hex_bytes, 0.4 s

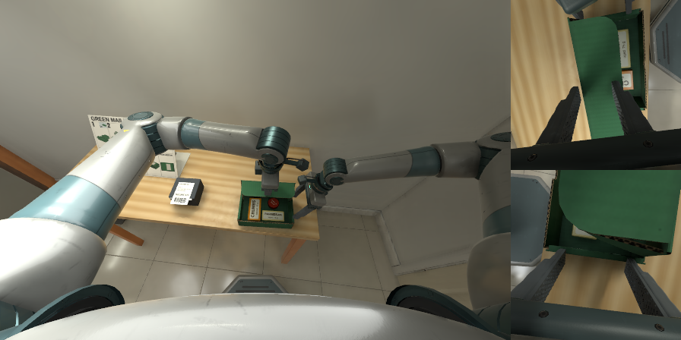R 172 671 329, -31 95 2, 6 0 100, 90. L 46 532 342, 2 98 20, -6 21 -98, 48. Base. Head 0 52. Camera 1571, 0 79 61, 100 0 0

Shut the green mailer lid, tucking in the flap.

8008008008008008004B68058A28908008008009F7800800800800800
